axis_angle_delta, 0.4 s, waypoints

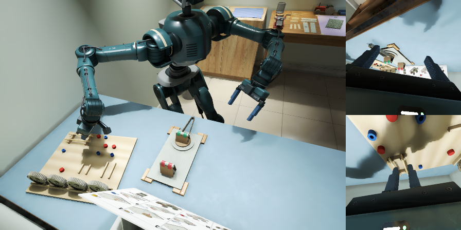R 99 -682 77, -41 -36 -84, 66 -75 0, 22. L 485 -108 128, -10 -56 -82, 98 -18 0, 110. Base. Camera 825 -676 712, -61 40 -69, 61 79 -9

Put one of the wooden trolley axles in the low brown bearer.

right position: -0.4 -0.3 -3.9; rotation: -0.32 0.50 0.80 0.4
left position: 0.0 0.0 -0.1
